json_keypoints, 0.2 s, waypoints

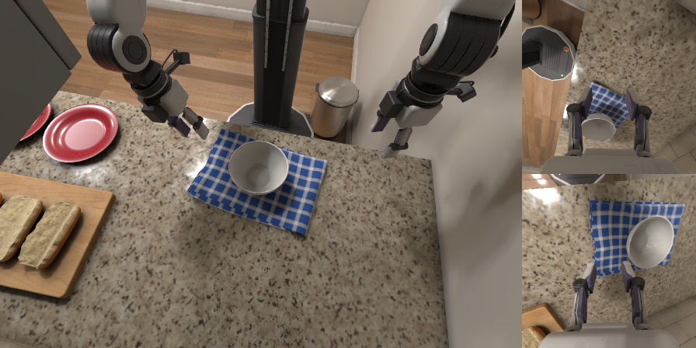R 614 -80 157, -6 30 -95, 11 95 29, 42. L 569 330 192, 0 0 -100, 94 34 0, 55. Camera 925 139 632, -45 -8 -89, -21 98 1
{"right": {"points": [621.0, -115.7, 270.7, 610.3, -108.9, 147.4, 617.1, -50.2, 165.6]}, "left": {"points": [568.9, 329.5, 312.0, 604.4, 342.4, 192.0, 533.8, 316.8, 191.9]}}

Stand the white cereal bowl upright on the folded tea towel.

{"right": {"points": [611.0, -174.5, 279.1, 599.5, -168.5, 155.9, 606.4, -109.6, 173.7]}, "left": {"points": [568.9, 328.8, 312.1, 604.4, 342.1, 192.3, 533.8, 316.5, 192.0]}}
